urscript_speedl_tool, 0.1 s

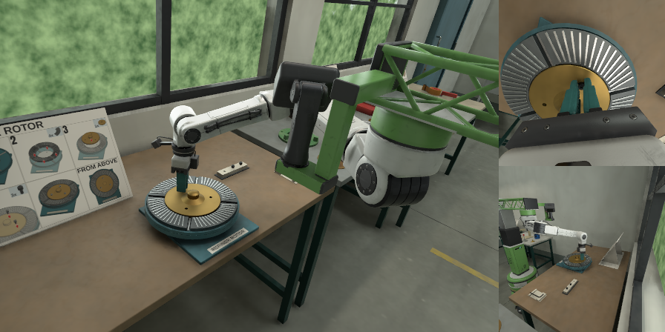R -135 618 924, 0 100 0, 8 0 100, 12. Base. Camera 700, 6 49 87, 99 -13 0

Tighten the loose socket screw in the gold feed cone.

speedl(in_tool([0.002, 0.005, -0.001, 0.00, 0.00, 2.06]), a=5)
rq_move(235)
set_base([0.000, 0.000, 0.00])
